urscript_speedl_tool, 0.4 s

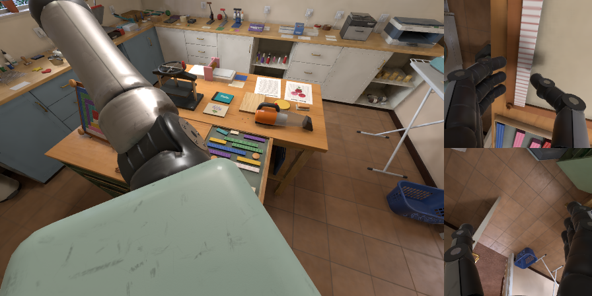R 462 285 -247, 0 100 0, -44 0 90, 126, tips 0 -75 145, 23 74 147, 0 74 147, -23 74 147. L -376 662 393, -6 97 -23, 23 24 94, 33, tips 0 27 145, 23 -24 147, 0 -24 147, -23 -25 147. Base. Head 64 52. Camera 728, 0 79 62, 100 0 0

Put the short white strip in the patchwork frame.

speedl(in_tool([0.001, -0.001, 0.000, 0.00, 0.00, 0.00]), a=5) # right
rq_move(0) # right
set_thumb([0.000, 0.000, 0.000]) # right
set_index([0.000, 0.000, 0.000]) # right
set_middle([0.000, 0.000, 0.000]) # right
set_ring([0.000, 0.000, 0.000]) # right
speedl(in_tool([0.001, -0.010, -0.013, -0.09, 0.01, 0.00]), a=5) # left
rq_move(188) # left
set_thumb([0.000, 0.000, 0.000]) # left
set_index([0.000, 0.000, 0.000]) # left
set_middle([0.000, 0.000, 0.000]) # left
set_ring([0.000, 0.000, 0.000]) # left
set_base([0.000, 0.000, 0.000])
set_head([0.00, 0.00])
